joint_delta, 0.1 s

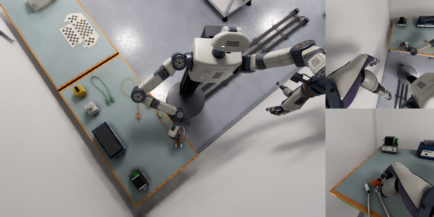R joints 52 51 -92 119 -7 -78 147, 534 -186 60, 54 35 -77, 68 -72 14, 3, tips 15 33 124, 16 58 125, 6 44 65, -10 42 58, -22 41 53. L joints 164 18 -128 53 153 -115 28, 386 153 721, -48 -8 -87, -87 16 46, 96, tips 15 12 123, 21 -106 124, 4 -106 125, -13 -107 122, -28 -104 102. Torso joints 770. Base. Camera 635 -363 1450, -24 4 -97, -2 100 5

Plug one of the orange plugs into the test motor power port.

R500501500500500501500497t501507498i501494498m500500501r500500500l501500501 L500499500500500500500500 B500500501
